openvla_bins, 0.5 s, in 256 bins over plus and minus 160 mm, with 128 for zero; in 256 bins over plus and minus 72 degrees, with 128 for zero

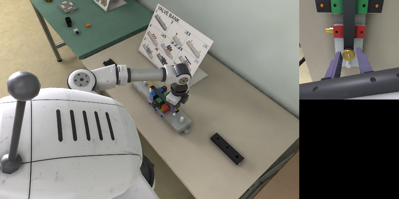R 121 36 1015, 0 59 81, 62 -63 46, 32. Base. Camera 937, 0 -60 -80

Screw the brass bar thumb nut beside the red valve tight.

128 128 128 128 128 127 1 128 128 128
